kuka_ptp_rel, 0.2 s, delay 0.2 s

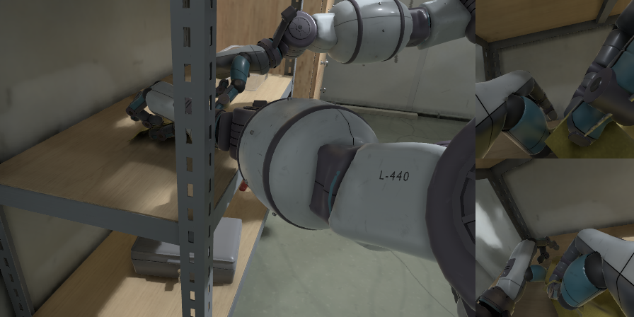R joints 25 36 -19 109 60 -30 26, 584 -126 521, 4 77 -64, 100 -3 3, 0, tips 22 50 151, 25 68 153, 9 56 78. L joints 50 19 -63 86 -76 -49 126, 705 -82 484, 73 -33 -60, -67 -19 -71, 14, tips 21 -34 153, 23 -82 155, 9 -54 93. Torso joints 297. Camera 359 517 757, 22 -86 -45, -96 -27 4

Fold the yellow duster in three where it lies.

L: PTP_REL {A1 0.17, A2 -0.07, A3 -0.04, A4 -0.58, A5 -0.77, A6 0.07, A7 1.27}
L: GRIP(10.5)
L: SET_thumb({thumb_x -0.2, thumb_y -3.0, thumb_z 0.0})
L: SET_index({index_x 0.3, index_y 2.2, index_z 0.0})
